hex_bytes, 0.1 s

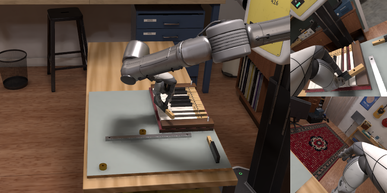R -98 307 1445, 0 100 0, -93 0 -37, 104, tips 9 -10 133, 25 112 135, 7 113 135, -11 113 131. L 90 705 1159, 0 100 1, -87 1 -50, 0, tips 17 -38 134, 17 -61 136, 7 -48 68, -11 -46 60. Camera 810, 2 51 86, 100 -3 0

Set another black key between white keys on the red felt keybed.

80080080080080080000080080080080080080080080080080080080083176A8017F37EF64EFFF800800800800800800800800800800800800
